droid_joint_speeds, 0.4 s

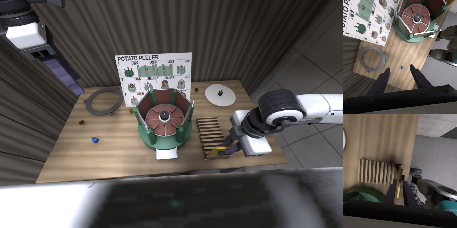R joints 92 67 -108 143 -102 80 -13, 272 -235 150, -1 0 -100, -100 -1 1, 22. L joints 106 55 -86 99 102 -105 -14, 451 293 345, 0 0 -100, -86 -51 0, 70. Torso joints 403. Base. Head -3 56. Camera 141 -4 600, 56 -3 -83, -5 -100 0

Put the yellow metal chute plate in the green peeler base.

[-0.10, -0.05, -0.13, -0.06, -0.20, -0.12, 0.03, 0.83, 0.00, 0.00, 0.00, 0.00, 0.00, 0.00, 0.00, 0.45, 0.000, 0.000, 0.000, 0.000, 0.00, 0.00]
